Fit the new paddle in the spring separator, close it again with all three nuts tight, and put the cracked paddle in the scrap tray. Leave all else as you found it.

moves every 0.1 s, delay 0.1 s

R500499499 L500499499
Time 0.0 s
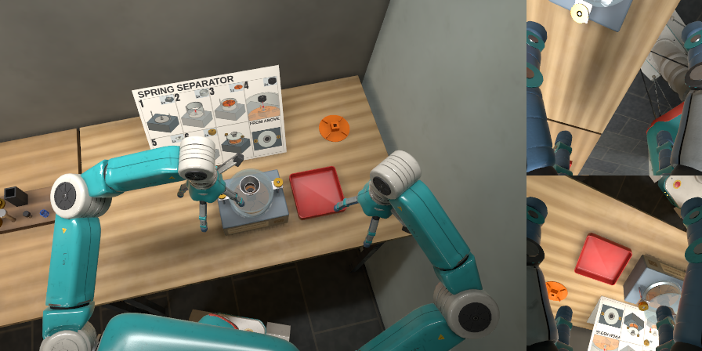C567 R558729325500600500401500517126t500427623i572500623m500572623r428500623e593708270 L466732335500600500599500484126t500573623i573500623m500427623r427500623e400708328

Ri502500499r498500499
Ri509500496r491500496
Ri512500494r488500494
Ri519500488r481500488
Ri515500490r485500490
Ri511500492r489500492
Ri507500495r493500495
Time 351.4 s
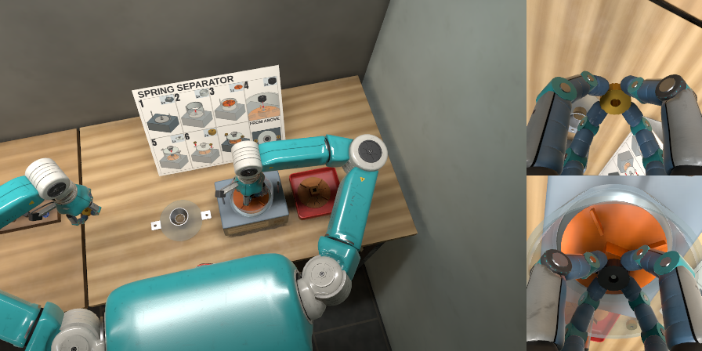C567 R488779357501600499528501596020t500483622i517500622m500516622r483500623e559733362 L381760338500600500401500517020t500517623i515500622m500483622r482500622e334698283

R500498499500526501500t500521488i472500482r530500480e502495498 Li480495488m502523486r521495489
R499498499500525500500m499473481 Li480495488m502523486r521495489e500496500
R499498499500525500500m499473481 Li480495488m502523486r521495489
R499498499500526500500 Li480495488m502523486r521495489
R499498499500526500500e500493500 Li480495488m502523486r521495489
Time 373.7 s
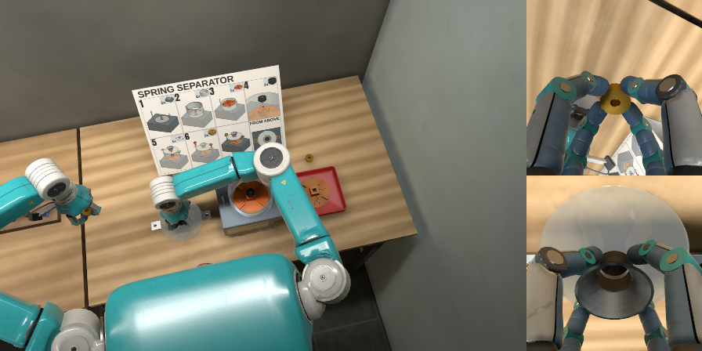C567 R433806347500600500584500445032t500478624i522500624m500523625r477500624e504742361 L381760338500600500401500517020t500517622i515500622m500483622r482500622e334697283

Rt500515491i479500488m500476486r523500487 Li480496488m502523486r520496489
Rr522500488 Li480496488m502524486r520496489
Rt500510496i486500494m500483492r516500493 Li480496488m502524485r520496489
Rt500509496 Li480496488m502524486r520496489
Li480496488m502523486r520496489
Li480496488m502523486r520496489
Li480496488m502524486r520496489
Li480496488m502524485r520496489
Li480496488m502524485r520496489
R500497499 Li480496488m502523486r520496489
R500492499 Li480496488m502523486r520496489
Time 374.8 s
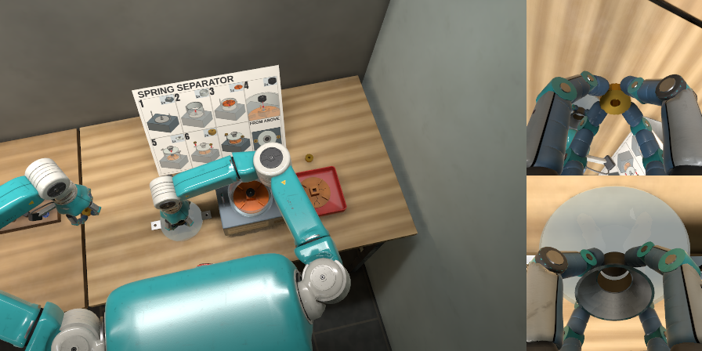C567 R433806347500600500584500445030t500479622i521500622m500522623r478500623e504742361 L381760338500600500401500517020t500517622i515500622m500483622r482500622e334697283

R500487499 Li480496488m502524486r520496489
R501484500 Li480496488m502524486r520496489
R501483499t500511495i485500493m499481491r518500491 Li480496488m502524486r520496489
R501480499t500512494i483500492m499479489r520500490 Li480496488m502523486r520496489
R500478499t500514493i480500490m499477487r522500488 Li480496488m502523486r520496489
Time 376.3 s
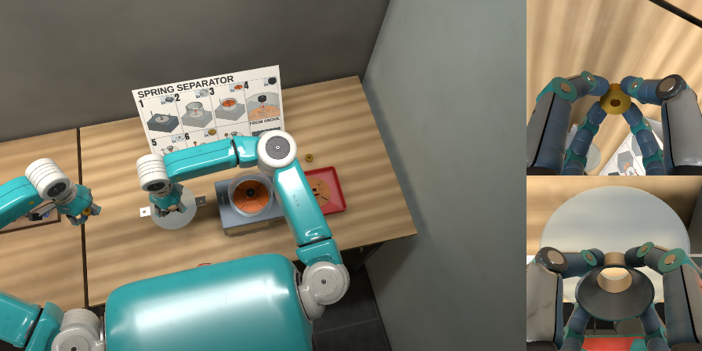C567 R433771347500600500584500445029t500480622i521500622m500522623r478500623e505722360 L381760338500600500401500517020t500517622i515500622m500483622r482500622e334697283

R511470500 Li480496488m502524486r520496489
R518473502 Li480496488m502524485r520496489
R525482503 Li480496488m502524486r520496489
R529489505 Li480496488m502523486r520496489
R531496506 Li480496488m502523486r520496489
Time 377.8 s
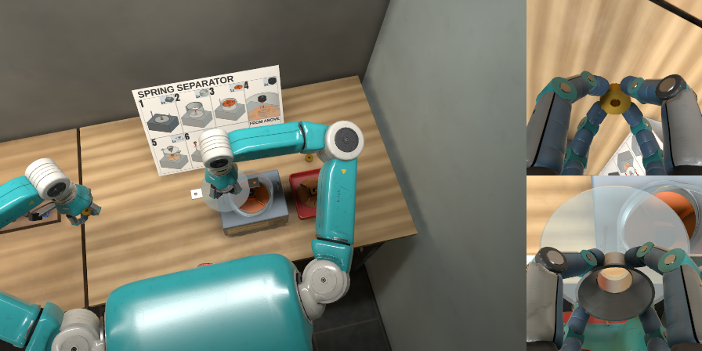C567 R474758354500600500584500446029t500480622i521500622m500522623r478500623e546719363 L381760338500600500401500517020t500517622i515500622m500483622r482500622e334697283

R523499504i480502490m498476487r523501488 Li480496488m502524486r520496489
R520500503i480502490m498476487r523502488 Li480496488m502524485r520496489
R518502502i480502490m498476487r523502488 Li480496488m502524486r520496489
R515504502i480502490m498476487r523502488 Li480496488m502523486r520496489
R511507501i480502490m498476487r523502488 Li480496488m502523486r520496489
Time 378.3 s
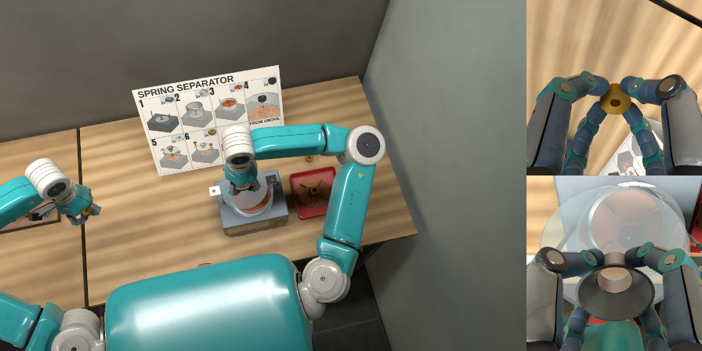C567 R485759356500600500584500446029t500480622i521500622m500522623r478500623e557721360 L381760338500600500401500517020t500517622i515500622m500483622r482500622e334697283

R506509500i480502490m498475487r523502488 Li480496488m502524486r520496489
R502508500i480502490m498475487r523502488 Li480496488m502524485r520496489
Ri480502490m498476487r523502488 Li480496488m502524486r520496489
Ri480502490m498476487r523502488 Li480496488m502523486r520496489
Ri480502490m498476487r523502488 Li480496488m502523486r520496489
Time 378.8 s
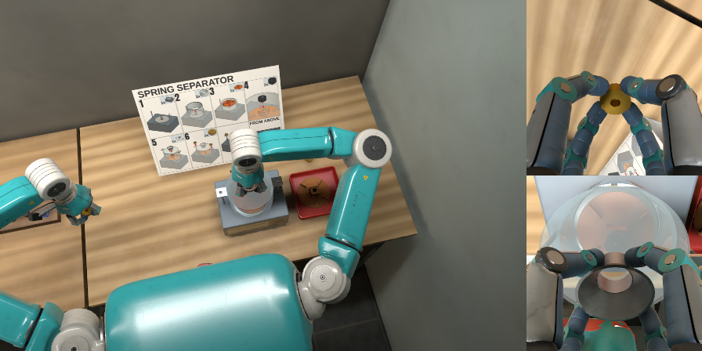C567 R487763357500600500584500446029t500480622i521500622m500522623r478500623e558723360 L381760338500600500401500517020t500517622i515500622m500483622r482500622e334697283

Ri480502490m498475487r523502488 Li480496488m502524486r520496489
R500499499500499500500i480502490m498475487r523502488 Li480496488m502524485r520496489
R501500500i480502490m498476487r523502488 Li480496488m502524486r520496489
R501500500i480502490m498476487r523502488 Li480496488m502523486r520496489
R501500500i480502490m498475487r523502488 Li480496488m502523486r520496489
R501500499500499500500i480502490m498475487r523502488 Li480496488m502524486r520496489
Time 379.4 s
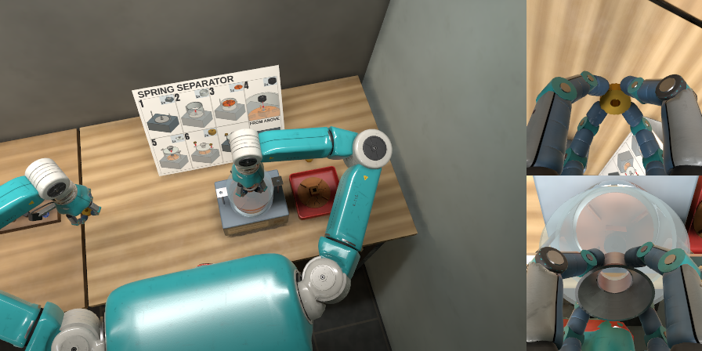C567 R487764357500600500584500447029t500480622i521500622m500522623r478500623e559723360 L381760338500600500401500517020t500517622i515500622m500483622r482500622e334697283

R501501499i480502490m498475487r523502488 Li480496488m502524485r520496489
R501501499i480502490m498476487r523502488 Li480496488m502524486r520496489
R501501499i480502490m498476487r523502488 Li480496488m502523486r520496489
R500501499i480502490m498475487r523502488 Li480496488m502523486r520496489
Ri480502490m498475486r523502487 Li480496488m502524486r520496489
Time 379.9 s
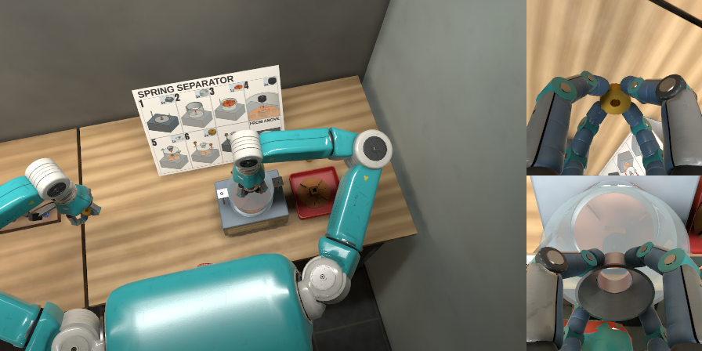C567 R488765357500600500585500447029t500480622i521500622m500522623r478500623e559724360 L381760338500600500401500517020t500517622i515500622m500483622r482500622e334697283

R500500500i480502490m498475487r523502488 Li480496488m502524485r520496489
R500501500i480502490m498476487r523502488 Li480496488m502524485r520496489
R500501499i480503490m498476487r523502488 Li480496488m502523486r520496489
R500500499i480503490m498475486r523502487 Li480496488m502523486r520496489
R500500499i480503490m498475486r523503487 Li480496488m502524486r520496489
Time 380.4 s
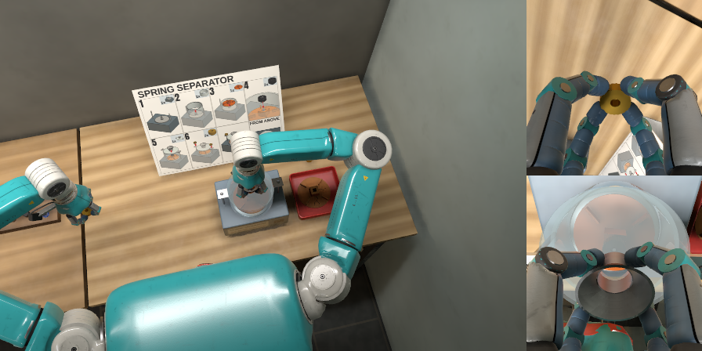C567 R488767357500600500585500447029t500480622i521500622m500522623r478500623e559724360 L381760338500600500401500517020t500517622i515500622m500483622r482500622e334697283

R501501499i480503490m498475486r523503487 Li480496488m502524485r520496489
R501501499i480503490m498476487r523503488 Li480496488m502524486r520496489
R500501499i480503490m498475487r523503488 Li480496488m502523486r520496489
R500500499i480503490m498475486r523503487 Li480496488m502523486r520496489
R500500499i480503490m497475486r523503487 Li480496488m502524486r520496490
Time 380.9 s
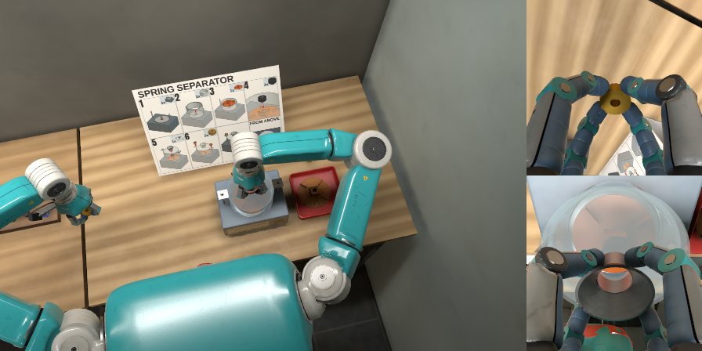C567 R488768357500600500585500447029t500480622i521500622m500522623r478500622e559725361 L381760338500600500401500517020t500517622i515500622m500483622r482500622e334697283

R500500499i480503490m497476486r523503487 Li480496488m502524485r520496489
R500501499i480503490m497476487r523503488 Li480496488m502524486r520496489
Ri480503490m497476487r523503488 Li480496488m502523486r520496489
R500500499i480503490m497476486r523503487 Li480496488m502523486r520496489
R500501498i480503490m497476486r523503487 Li480496488m502524486r520496489
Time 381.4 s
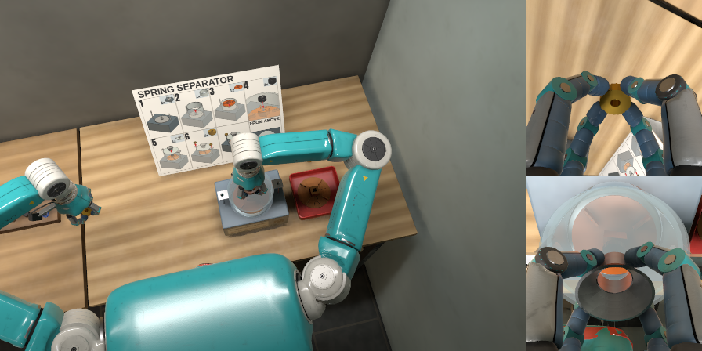C567 R488769357500600500585500447029t500480622i521500622m500522623r478500622e559726361 L381760338500600500401500517020t500517622i515500622m500483622r482500622e334697283

R500501498i480503490m497476486r523503487 Li480496488m502524485r520496489
R501501499i481503490m497475487r523503488 Li480496488m502524485r520496489
R501501499i480503490m497476487r523503488 Li480496488m502523486r520496489
R500501499i480503490m497475487r523503488 Li480496488m502523486r520496489
R500501499i480503490m497475486r523503487 Li480496488m502524486r520496489
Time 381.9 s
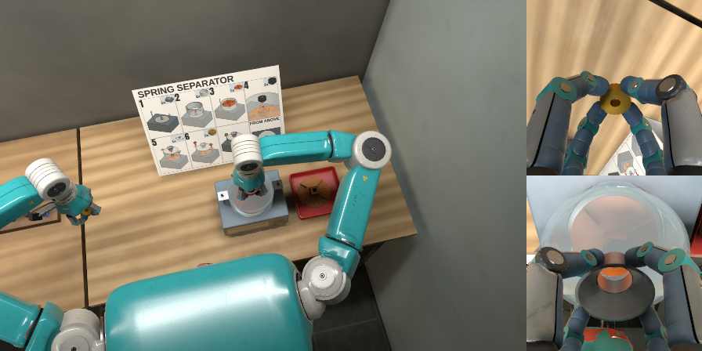C567 R488770357500600500585500447029t500480622i521500622m500522622r478500622e559726361 L381760338500600500401500517020t500517622i515500622m500483622r482500622e334697283

Ri480503490m497476487r523503488 Li480496488m502524485r520496489
R500498499i481503490m497476487r523503488 Li480496488m502524486r520496489
Ri480503490m497476487r523503488 Li480496488m502523486r520496489
Ri481503490m497475487r523503488 Li480496488m502523486r520496489
Ri481503490m497476487r523503488 Li480496488m502524485r520496489
Ri481503490m497476487r523503488 Li480496488m502524485r520496489
Ri481503491m497476487r523503488 Li480496488m502524486r520496489
R500499499t500511495i484503493m498480490r519502491 Li480496488m502523486r520496489
Rt500504498i494501498m499492497r508501497 Li480496488m502523486r520496489
Rt500499500i501500500m500501500r499500500 Li480496488m502524486r520496489
Rt500498500i502500500m500502500r498500500 Li480496488m502524485r520496489
Rt500497500i503500500m500503500r497500500 Li480496488m502524486r520496489
Rt500496500i503500500m500503500r496500500 Li480496488m502523486r520496489
Rt500489500i512500500m500511500r489500500 Li480496488m502523486r520496489
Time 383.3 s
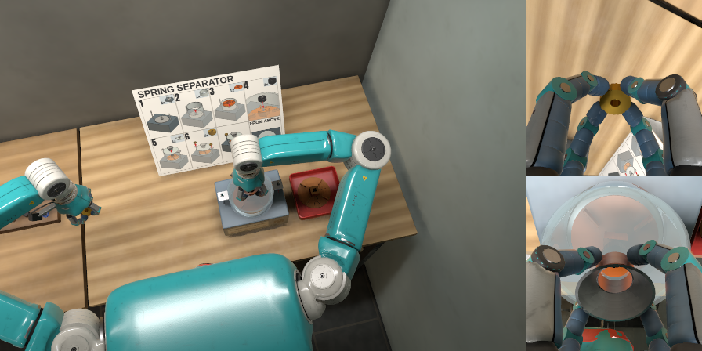C567 R487770357500600500585500447037t500476622i524500623m500526623r475500623e559726361 L381760338500600500401500517020t500517622i515500622m500483622r482500622e334697283

Rt500484500i516500500m500515500r485500500 Li480496488m502524486r520496489
Rt500487500 Li480496488m502524485r520496489
Rr492500500 Li480496488m502524486r520496489
Rm500503500 Li480496488m502523486r520496489
Li480496488m502523486r520496489
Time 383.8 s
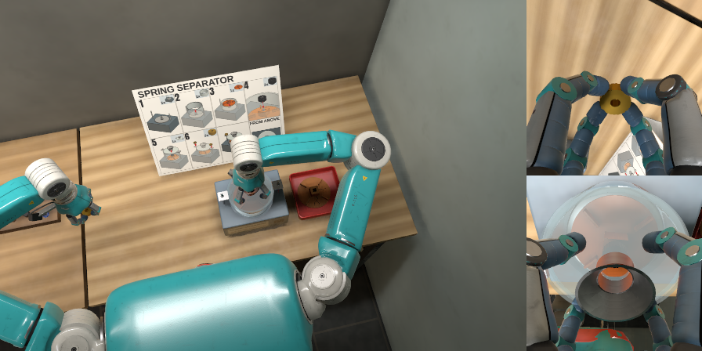C567 R487770357500600500585500447067t500459622i540500623m500540623r460500623e559727361 L381760338500600500401500517020t500517622i515500622m500483622r482500622e334697283

Li480496488m502524486r520496489
Rt500499500 Li480496488m502524485r520496489
Li480496488m502524486r520496489
Li480496488m502523486r520496489
Li480496488m502523486r520496489
R501498499 Li480496488m502524486r520496489
R501492499 Li480496488m502524485r520496489
R501485499 Li480496488m502524486r520496489
R500481500 Li480496488m502523486r520496489
R500481500 Li480496488m502523486r520496489
R500481500 Li480496488m502524486r520496489
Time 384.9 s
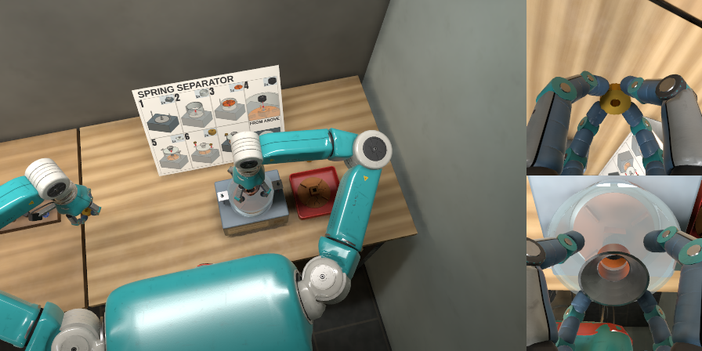C567 R488765357500600500585500447067t500459622i540500623m500540623r460500623e559723360 L381760338500600500401500517020t500517622i515500622m500483622r482500622e334697283

R501482500 Li480496488m502524485r520496489
R500488499 Li480496488m502524486r520496489
Li480496488m502523486r520496489
Li480496488m502523486r520496489
Li480496488m502524486r520496489
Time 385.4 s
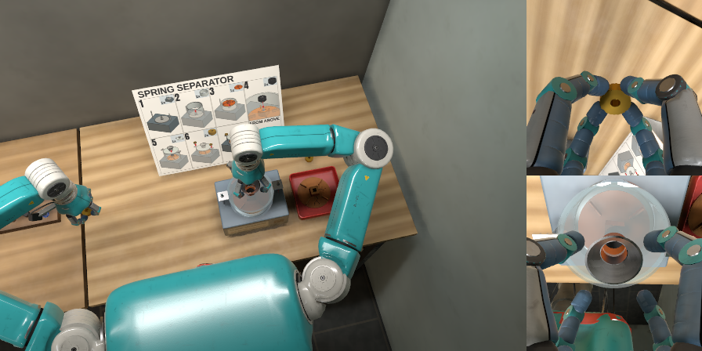C567 R488759357500600500585500447067t500459622i540500623m500540623r460500623e558721360 L381760338500600500401500517020t500517622i515500622m500483622r482500622e334697283

R501499499t500503500i497500500m500497500r503500500 Li480496488m502524485r520496489
R502499500500498500500t500511500i489500500m500488500r511500500 L502498500i480496488m502524485r520496489
R504498502500496500500t500511500i488500500r512500500 L505498501i480496488m502523486r520496489
R506498503500494500500t500511500i488500500m500488500r512500500 L507498501i480496488m502523486r520496489
R506498502500493500500t500501500i497500499m500497499r503500499 L507498500i480496488m502524486r520496489
R506498502500492500500t500506499i490500497m500489497r510500497 L507499500i480496488m502524485r520496489
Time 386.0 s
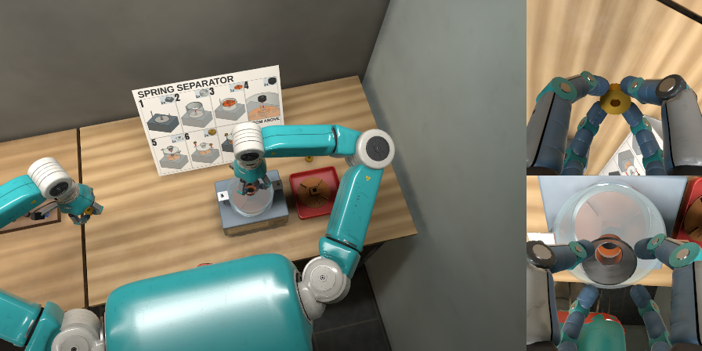C567 R489759358500600500588500452046t500470622i530500623m500529623r471500623e560721359 L383760339500600500401500517020t500517622i515500622m500483622r482500622e335697285

R507498502501491500500t500503500i497500500m500497500r503500500 L508499501i480496488m502524486r520496489
R509498503501490500500t500505499i493500498m500492498r508500498e510496495 L509499501i480496488m502523486r520496489
R511498503500490500500t500500501i502500502m500501502r498500502e511492493 L510498501i480496488m502523486r520496489
R511498504500489500500t500502499i496500499m500496499r503500499e512494493 L511498501i480496488m502524485r520496489
R511499505500488500500t500509497i488500496m500488495r512500496 L512499501i480496488m502524485r520496489
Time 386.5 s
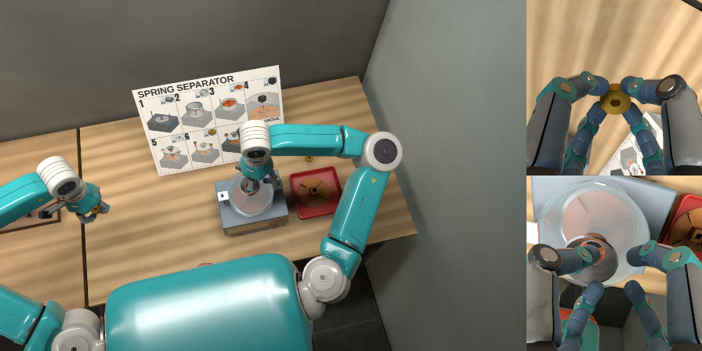C567 R493758360500600500595500468033t500475622i523500621m500522622r478500621e564720357 L387760339500600500401500517020t500517622i515500622m500483622r482500622e337696288

R511499505500488500500t500501500i499500500m500499500r501500500 L512499501i480496488m502524486r520496489
R511498505500488500500t500505499i493500498m500493498r508500498 L512499501i480496488m502523486r520496489
R511498505500487500500t500495502i508500503m500509503r492500503 L513498501i480496488m502523486r520496489
R512498505500486500500t500496502m500508503 L514498501i480496488m502524486r520496489
R513498506500486500500 L515498502i480496488m502524485r520496489
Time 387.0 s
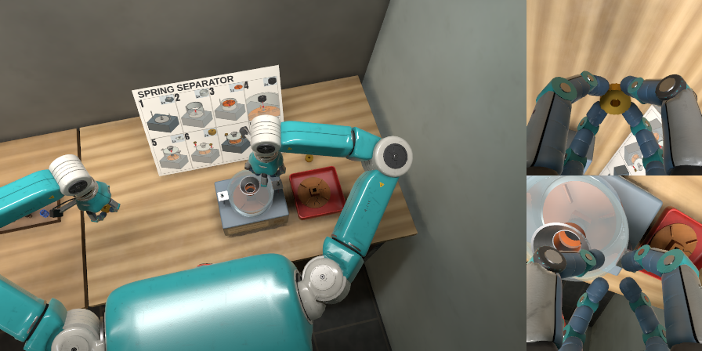C567 R500758363500600500600500493027t500478622i519500621m500518621r481500621e571721354 L395760340500600500401500517020t500517622i515500622m500483622r482500622e341694293

R513498506500485500500 L515499502i480496488m502524486r520496489
R514498507500484500500 L516499501i480496488m502523486r520496489
R514499507500484500500 L516499501i480496488m502523486r520496489
R514500507500484500500 L516499502i480496488m502524486r520496489
R514500508500484500500 L515499502i480496488m502524485r520496489
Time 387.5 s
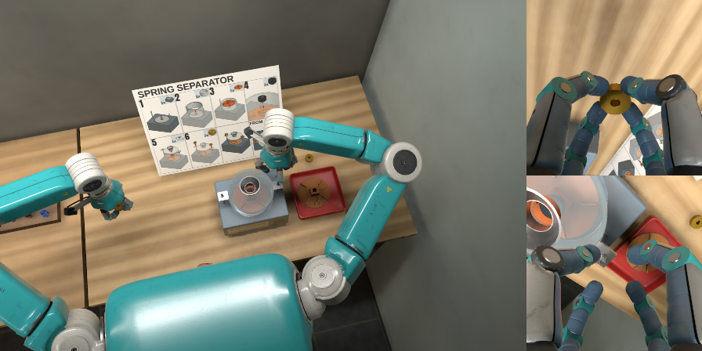C567 R507758367500600500598500522036t500475623i524500623m500525623r476500623e576723351 L403761342500600500401500517020t500517622i515500622m500483622r482500622e347692299

R514500509500484500500 L515498502i480496488m502524486r520496489
R514501510501483500500 L516498503i480496488m502523486r520496489
R514502510501482500500 L517499503i480496488m502523486r520496489e514494510
R513503511500482500500 L518499502i480496488m502524486r520496489
R513504511500482500500 L518499502i480496488m502524485r520496489
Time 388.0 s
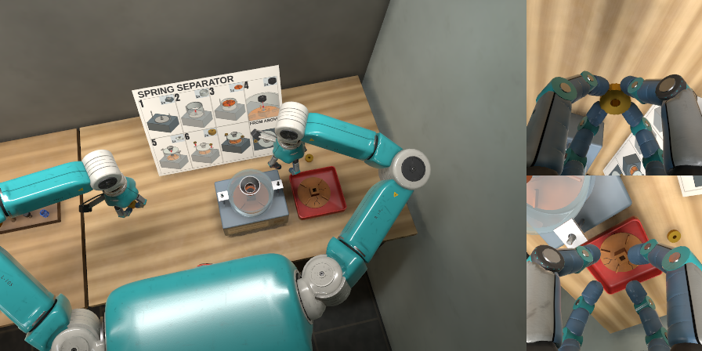C567 R515759372499600500586500551036t500475623i524500623m500525623r476500623e581726348 L412761343500600500401500517020t500517622i515500622m500483622r482500622e354690305

R512505511500482500500 L517499502i480496488m502524486r520496489
R512505512500482500500 L517499502i480496488m502523486r520496489
R511505513500482500500 L518498502i480496488m502523486r520496489
R510505513500482500500 L518498503i480496488m502524485r520496489
R509506513501482500500 L518499503i480496488m502524485r520496489
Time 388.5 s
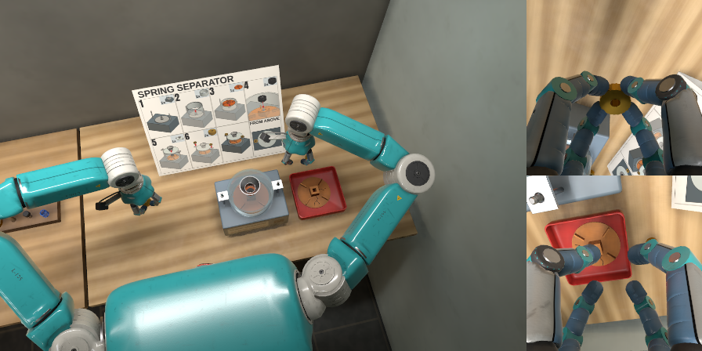C567 R521763379499600499564501577036t500475623i524500623m500525623r476500623e583729347 L421761345500600500401500517020t500517622i515500622m500483622r482500622e361689310

R510506512501482500500 L518499503i480496488m502524486r520496489
R510507512500481500500 L518498502i480496488m502523486r520496489
R510507513500481500500 L518498502i480496488m502523486r520496489
R509508513500482500500e500501500 L517499502i480496488m502524485r520496489
R509507512501482500500 L517499503i480496488m502524485r520496489
